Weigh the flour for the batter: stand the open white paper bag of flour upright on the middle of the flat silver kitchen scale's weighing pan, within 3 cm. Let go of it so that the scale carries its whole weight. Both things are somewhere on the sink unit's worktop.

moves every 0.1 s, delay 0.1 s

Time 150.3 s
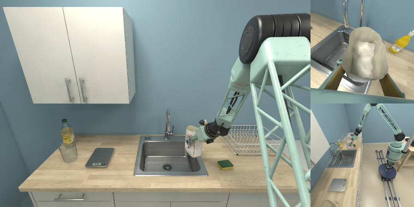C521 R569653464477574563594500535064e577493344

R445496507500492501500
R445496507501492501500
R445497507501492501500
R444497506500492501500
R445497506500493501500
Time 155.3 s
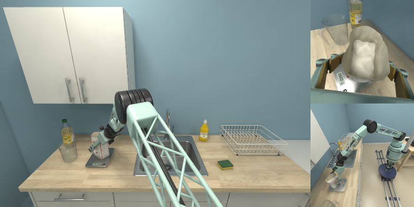C521 R390677483444573540558500581139e482546366

hold
R502498499
R504494497
R508487494
R514480490
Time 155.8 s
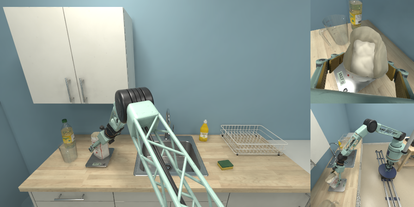C521 R391675483444573540559500581139e483544365

R520472486
R524464483
R526461480
R528461479
R528460480
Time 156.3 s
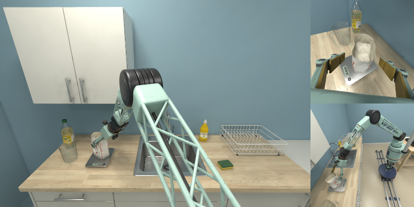C521 R402659475444572541559499581139e490526359

R528460480
R525464481
R522469483
R517477488
R511484492
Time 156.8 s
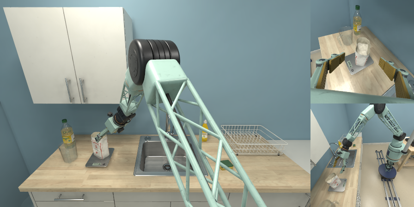C521 R415640465444572541559499581139e500506348

R506493495
hold
hold
hold
hold
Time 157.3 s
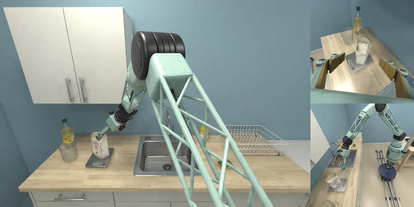C521 R417637464445573540559500581139e503502345

R500499500
hold
hold
hold
hold
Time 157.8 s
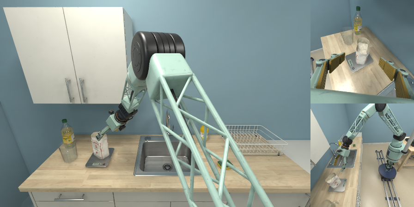C521 R417637464445573540558500581139e503502345

hold
hold
hold
hold
hold
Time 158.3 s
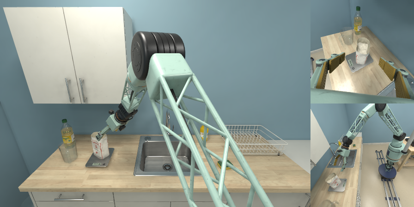C521 R417637464445573540558500581139e503502345

hold
hold
hold
hold
hold
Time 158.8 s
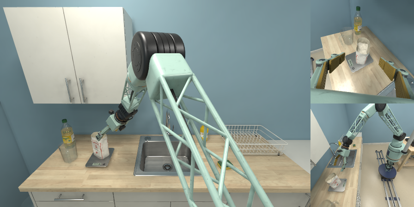C521 R417637464445573540558500581139e503502345

done
